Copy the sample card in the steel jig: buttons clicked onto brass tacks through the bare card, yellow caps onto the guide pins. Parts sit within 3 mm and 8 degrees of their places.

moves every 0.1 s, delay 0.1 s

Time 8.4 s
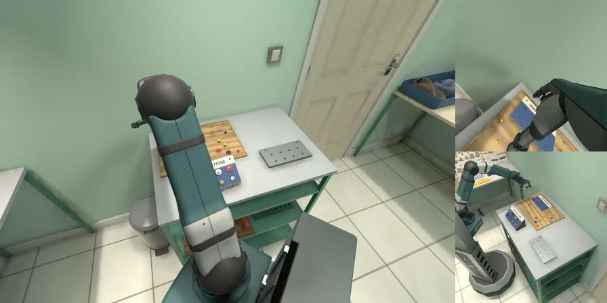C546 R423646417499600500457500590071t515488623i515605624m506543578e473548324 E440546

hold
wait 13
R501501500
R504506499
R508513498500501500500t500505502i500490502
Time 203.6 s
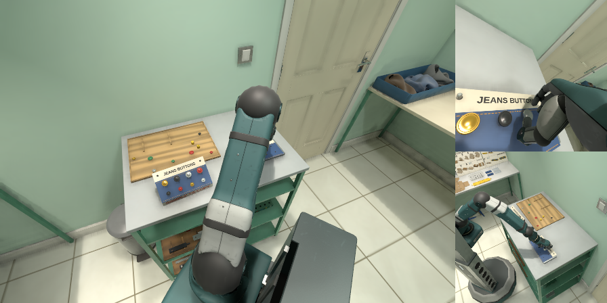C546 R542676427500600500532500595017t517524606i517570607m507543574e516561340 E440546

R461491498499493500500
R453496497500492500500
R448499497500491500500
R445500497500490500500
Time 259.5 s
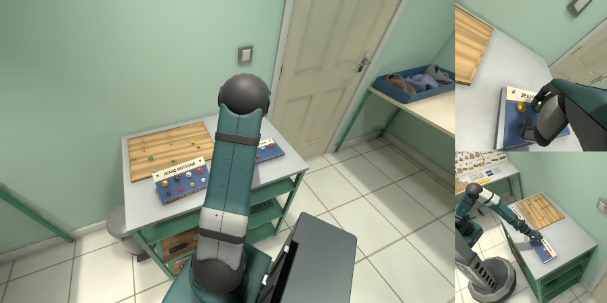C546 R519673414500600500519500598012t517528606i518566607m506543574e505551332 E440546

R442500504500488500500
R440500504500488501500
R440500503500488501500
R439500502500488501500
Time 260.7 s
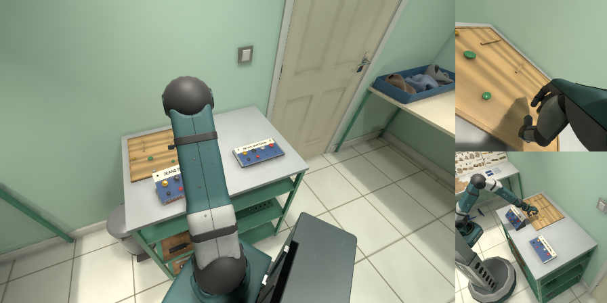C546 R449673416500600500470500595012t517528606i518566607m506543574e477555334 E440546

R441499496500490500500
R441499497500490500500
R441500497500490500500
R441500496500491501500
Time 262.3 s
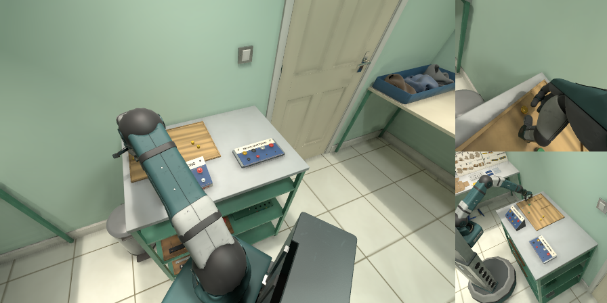C546 R388681413500600500440500580012t517528606i518566607m506543574e451574337 E440546

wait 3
R497504500500499500500
R494508500
R494510500500499500500
R496508500
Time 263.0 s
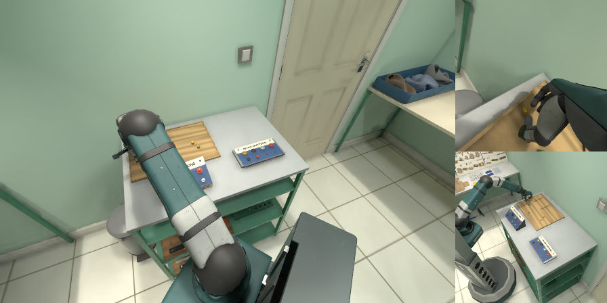C546 R386683413500600500439500579012t517528606i518566607m506543574e450576338 E440546

R498506500
R499504500
hold
hold
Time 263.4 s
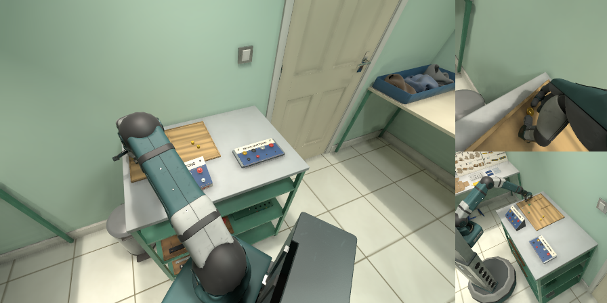C546 R386685413500600500439500579012t517528606i518566607m506543574e449578338 E440546

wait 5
Rt500505500i500496500
hold
Ri500495500
Ri501495500
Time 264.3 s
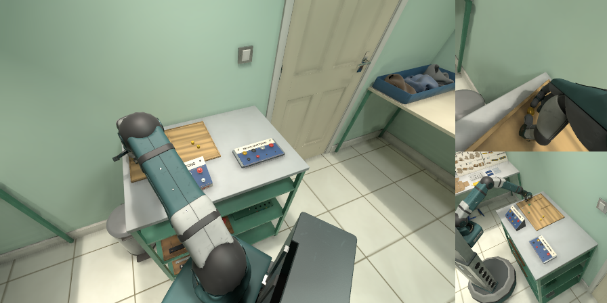C546 R386685413500600500439500579007t517532606i518563608m506543574e449578338 E440546

Ri501495500
Rt500497500i500499500
Rm500500499
Rm500500498
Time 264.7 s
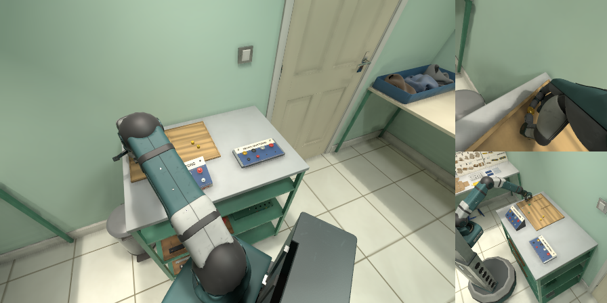C546 R386685413500600500439500579006t517531606i518561608m506543574e449578338 E440546

Rt501502500i500498500
hold
hold
Ri500499499
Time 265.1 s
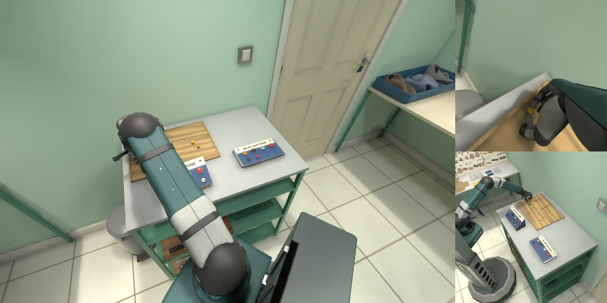C546 R386685413500600500439500579006t518531606i518560608m506543572e449578338 E440546

Rm500500499
hold
hold
hold
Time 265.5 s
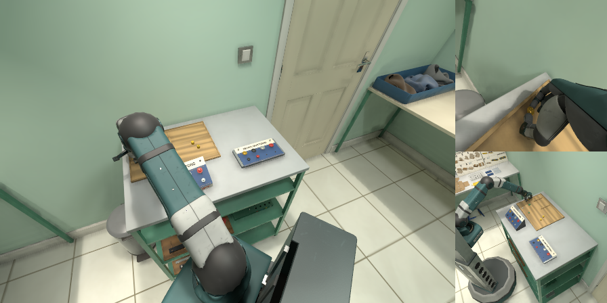C546 R386685413500600500439500579005t518532607i518560608m506543571e449578338 E440546

R500497500t499501499i500498499
R500494500m500500499
R502487500t500502499i501497499m500500498
R505480500
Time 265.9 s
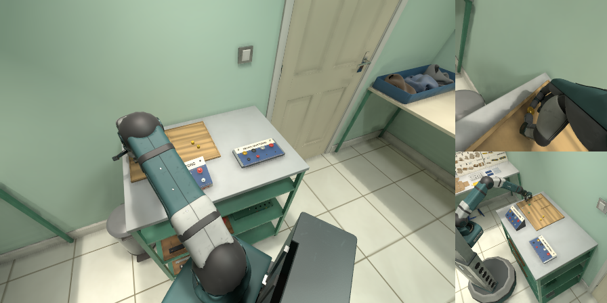C546 R386684413500600500439500579005t517532606i518560608m506543571e450576338 E440546

R514476501500501500500
R525476501500503500500
R538482502500505500500
R547490503500507500500
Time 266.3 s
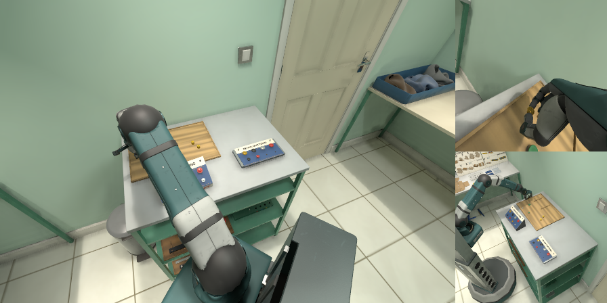C546 R393674414500600500441499581005t518532606i519560608m506543569e456567335 E440546

R554496503500508500500
R557498504499509500500
R558500504499509500500
R558501504500509499500
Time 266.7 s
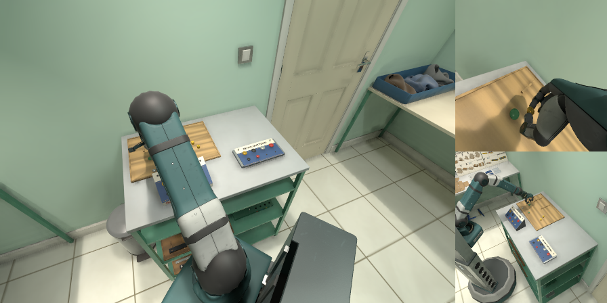C546 R415672414499600500451499587005t518532606i519560608m506543569e465560334 E440546

R559501503500510499500
R560500503500510500500
R560500503500511500500
R560501503499511499500
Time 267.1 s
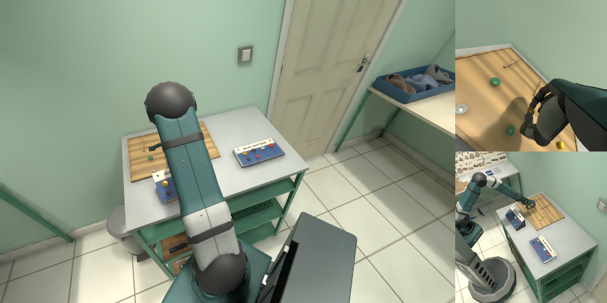C546 R438673415499600501464499593005t518532606i519560608m506543569e475555334 E440546

R560500503499511499500
R560500503500511499500
R561499503500511500500
R561500502500512500500
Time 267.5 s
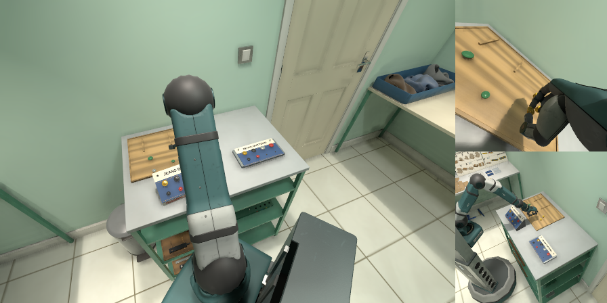C546 R462673416499600500479499598005t518532606i519560608m506543569e485552333 E440546

R561500502500512500500
R560500502500512499500
R561500501500511499500
R561499500500512499500
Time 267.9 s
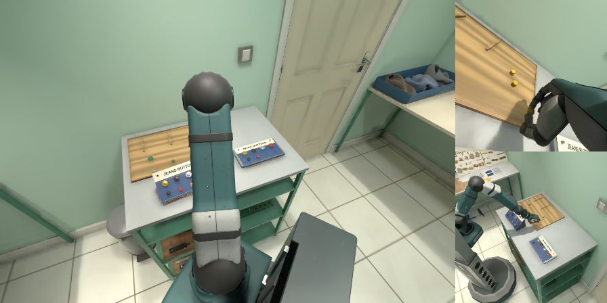C546 R486673417499600500496500600005t518532606i519560608m506543569e494551333 E440546

R560499500500512500500
R560499501500512500500
R560500502500512499500
R560501501500511499500
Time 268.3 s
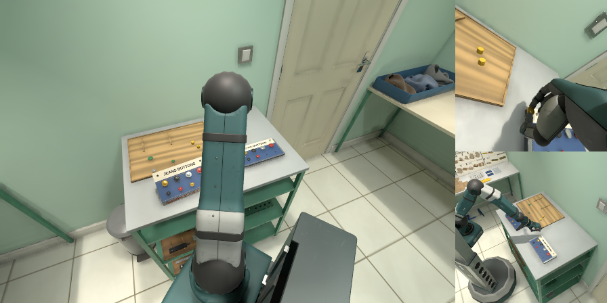C546 R509672417499600501513500599005t518532606i519560608m506543569e504551333 E440546

R561501500500511499500
R560500500500511500500
R555502500500510500500
R548504500500509500500
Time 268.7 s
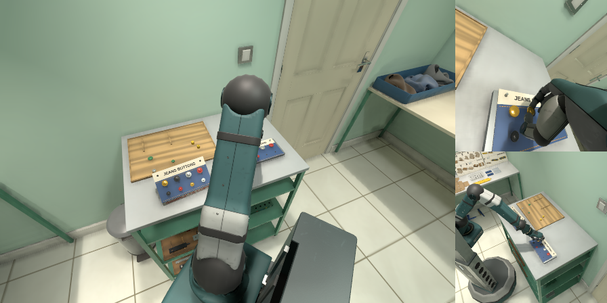C546 R533673417500600500529500596005t518532606i519560608m506543569e513554334 E440546

R540507500500507499500
R531510499500505499500
R520512500500503499500
R511513500500502500500
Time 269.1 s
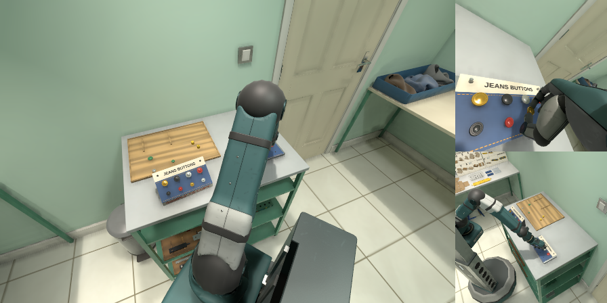C546 R547676417500600500537500593005t518532606i519560608m506543569e519558336 E440546

R505508500
R502503499
hold
hold
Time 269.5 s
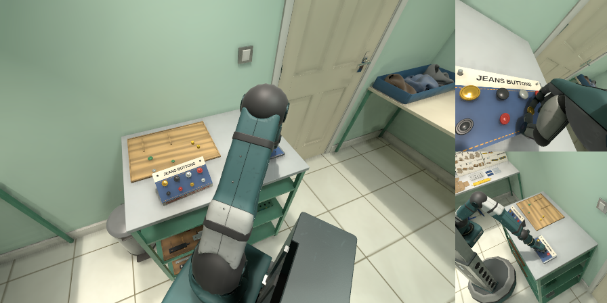C546 R549679417500600500539500592005t518532606i519560608m506543569e520559337 E440546

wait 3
R502501499
R503502499
R503503499
hold
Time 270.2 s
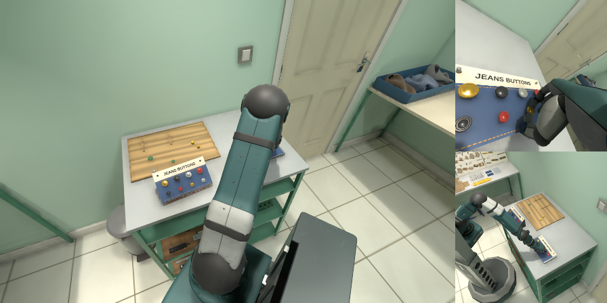C546 R550680417500600500539500592005t518532606i519560608m506543569e520560337 E440546

R500501500
R500500500500500500500
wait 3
R499501500
hold
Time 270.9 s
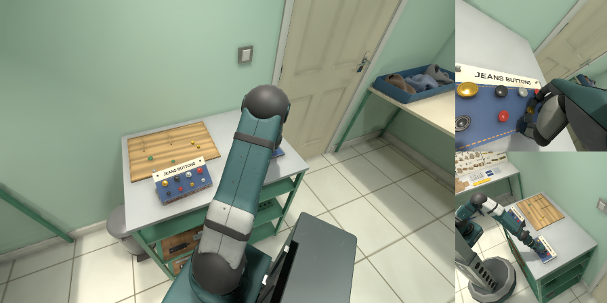C546 R550680417500600500539500592005t518532606i519560608m506543569e520560337 E440546

R499502500
R500502500
R500502499
R500502499
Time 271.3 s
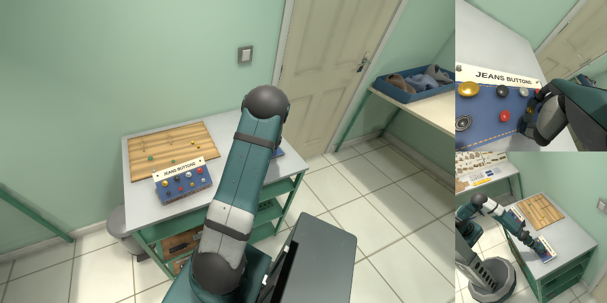C546 R550681417500600500539500592005t518532606i519560608m506543569e520560337 E440546

R500502499
R500502500
hold
hold
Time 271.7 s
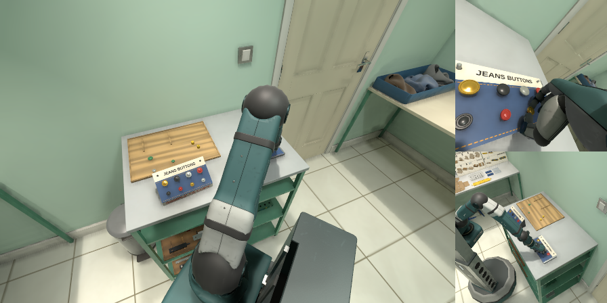C546 R550681417500600500539500592005t518532606i519560608m506543569e521560338 E440546

hold
hold
hold
R500501500t500504498i500496499m500500499
R500503500t500506497i500494497m500500497
